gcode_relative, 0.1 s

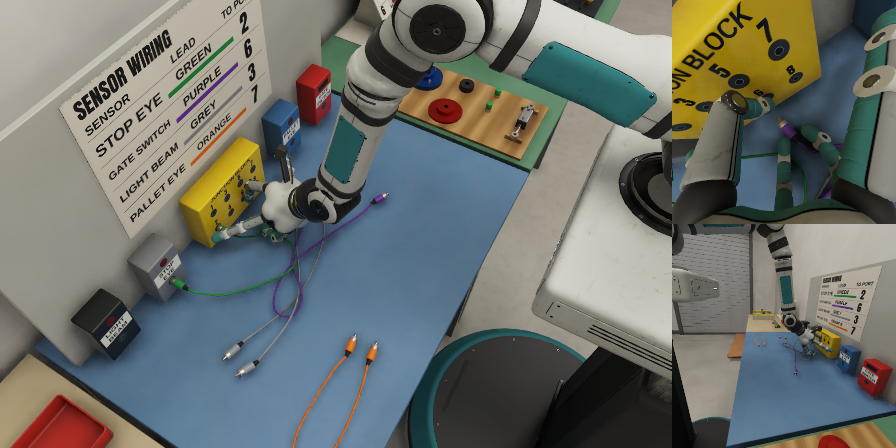R 692 107 35, 73 -6 -69, -69 -3 -72, 47, tips 0 -31 147, 112 -36 130, 18 25 147, -19 26 147, -113 -37 129. Base. Camera 207 618 958, 30 -49 -82, -86 -51 -1

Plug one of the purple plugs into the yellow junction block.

G91 G1 X0.5 Y-2.7 Z0.0 A0.0 B0.0 C0.0 S48.0
